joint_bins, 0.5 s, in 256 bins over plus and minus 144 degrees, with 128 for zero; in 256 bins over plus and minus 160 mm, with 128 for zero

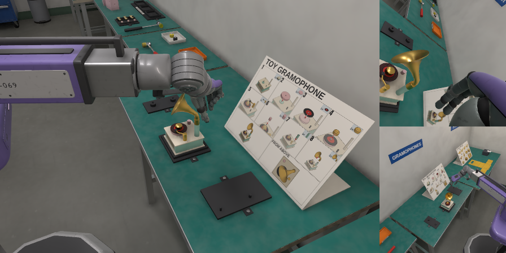R joints 25 90 72 41 -74 -92, 649 -143 226, 25 -6 -97, 54 84 8, 32, tips 15 24 122, 24 71 123, 6 71 123, -9 31 78, -18 32 70. Torso joints 712. Base. Camera 334 -717 692, 33 71 -62, 91 -42 -1

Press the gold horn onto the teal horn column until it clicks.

129 128 122 129 128 125 89 128 128 128 128 128 128 128 128 128 128 128 128 128 128 128 128 128 128 128
